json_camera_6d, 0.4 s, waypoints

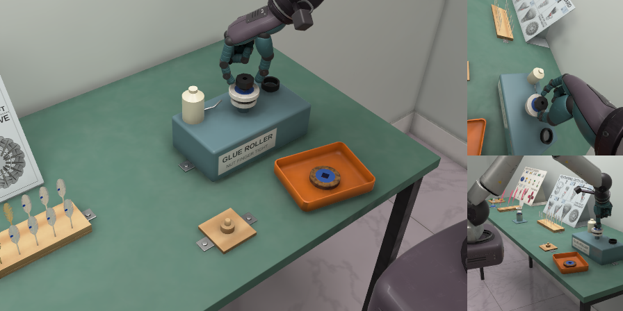R 20 -143 1128, -4 75 66, -100 -8 4, 22, tips 10 21 125, 22 71 126, 7 45 70, -10 42 61, -22 41 55. Camera 791, 4 -75 -66
{"arm": {"position": [0.020, -0.143, 1.128], "rotation": [-0.084, 0.656, -0.750, -0.996, -0.084, 0.038], "gripper": 0.022, "thumb": [0.010, 0.021, 0.125], "index": [0.022, 0.071, 0.126], "middle": [0.007, 0.045, 0.070], "ring": [-0.010, 0.042, 0.061], "little": [-0.022, 0.041, 0.055]}}

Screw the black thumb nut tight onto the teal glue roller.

{"arm": {"position": [0.020, -0.143, 1.128], "rotation": [-0.084, 0.657, -0.749, -0.996, -0.084, 0.038], "gripper": 0.000, "thumb": [0.004, 0.039, 0.124], "index": [0.028, 0.053, 0.123], "middle": [0.007, 0.045, 0.069], "ring": [-0.010, 0.042, 0.061], "little": [-0.022, 0.041, 0.056]}}
